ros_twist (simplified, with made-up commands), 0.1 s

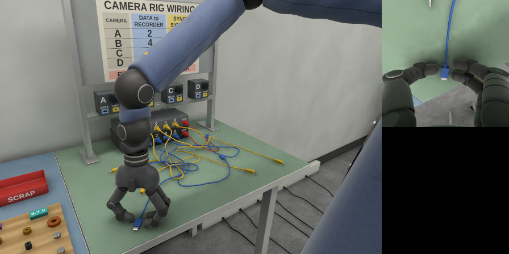R 580 165 803, -6 4 -100, -61 -79 0, 27, tips 0 -26 158, 15 24 159, -15 24 160. Base. Camera 63 336 1296, 78 -50 -38, -53 -85 2

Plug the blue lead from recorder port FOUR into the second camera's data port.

twist: {linear: {x: 0.000, y: -0.004, z: 0.005}, angular: {x: 0.00, y: 0.00, z: 0.00}}
gripper: {position: 0.025}
thumb: {thumb_x: 0.000, thumb_y: 0.024, thumb_z: 0.000}
index: {index_x: 0.000, index_y: -0.025, index_z: -0.003}
middle: {middle_x: 0.000, middle_y: -0.023, middle_z: 0.001}
cmd_vel: {linear: {x: 0.000, y: 0.000}, angular: {z: 0.00}}
